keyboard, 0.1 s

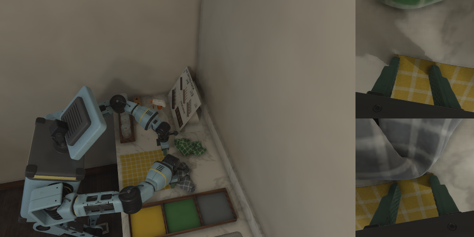R -25 1383 831, 0 100 0, 22 0 -98, 44. L -77 1382 1067, 0 100 0, 22 0 -98, 44. Base. Camera 1396, 1 71 70, 100 -1 0

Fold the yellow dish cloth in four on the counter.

R> f1 x5 L> f1 s1 x6
